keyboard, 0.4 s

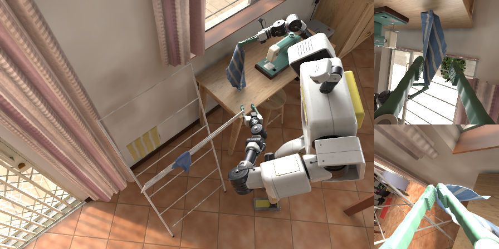R 304 1209 1331, -90 42 -6, 20 54 82, 2. L 328 1382 957, -10 34 93, -99 0 -10, 50. Camera 2408, -3 85 52, 100 4 0

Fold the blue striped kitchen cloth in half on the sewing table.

R> a11 r67 s50 i2 q16 j2 x2
